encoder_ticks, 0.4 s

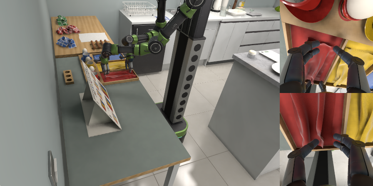R joints -14 -14 106 39 -83 102, 358 -82 845, -1 0 -100, 1 -100 0, 37, tips 0 -28 146, 12 26 147, -12 26 146. L joints -26 25 60 35 -64 116, 566 -83 849, -1 1 -100, 16 -99 -1, 35, tips 0 27 146, 12 -25 147, -12 -25 147. Torso joints 726. Base. Camera 875 1280 1685, -34 -73 -60, -93 37 8
1887,1884,3259,2489,1105,3210,37,0,-28,146,12,26,147,-12,26,146,1748,2331,2726,2451,1321,3362,35,0,27,146,12,-25,147,-12,-25,147,726,0,0,2048

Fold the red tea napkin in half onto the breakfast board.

1842,1911,3331,2476,1053,3307,45,0,-31,146,12,31,147,-12,31,146,1772,2274,2904,2456,1178,3357,45,0,32,146,12,-31,147,-12,-30,147,726,0,0,2048
